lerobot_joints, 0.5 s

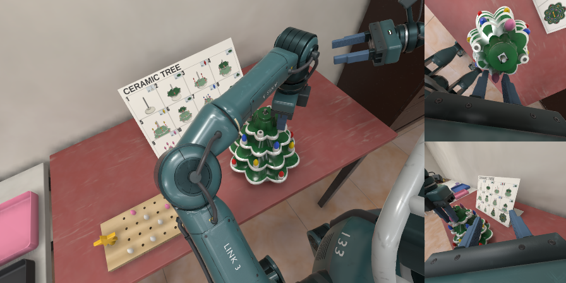R joints 113 82 -90 111 -46 41 -32, 484 -246 1112, 59 76 -26, 79 -61 0, 56. L joints 130 6 -102 79 -50 92 111, 412 -33 1042, 0 0 -100, 67 -74 0, 28. Torso joints 258. Base. Camera 128 231 1518, 56 -13 -82, -43 -89 -15
{"right_j1.pos": 113.0, "right_j2.pos": 81.6, "right_j3.pos": -90.1, "right_j4.pos": 110.5, "right_j5.pos": -45.7, "right_j6.pos": 40.5, "right_j7.pos": -31.9, "right_grip.pos": 51, "left_j1.pos": 129.7, "left_j2.pos": 6.0, "left_j3.pos": -101.9, "left_j4.pos": 78.9, "left_j5.pos": -50.2, "left_j6.pos": 91.7, "left_j7.pos": 111.2, "left_grip.pos": 25, "t1.pos": 258.5, "forward.pos": 0.0, "left.pos": 0.0, "turn_left.pos": 0.0}

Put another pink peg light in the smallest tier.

{"right_j1.pos": 113.0, "right_j2.pos": 81.6, "right_j3.pos": -90.1, "right_j4.pos": 110.5, "right_j5.pos": -45.7, "right_j6.pos": 40.5, "right_j7.pos": -31.9, "right_grip.pos": 51, "left_j1.pos": 131.4, "left_j2.pos": 5.1, "left_j3.pos": -100.6, "left_j4.pos": 74.8, "left_j5.pos": -48.8, "left_j6.pos": 95.4, "left_j7.pos": 109.7, "left_grip.pos": 25, "t1.pos": 258.5, "forward.pos": 0.0, "left.pos": 0.0, "turn_left.pos": 0.0}
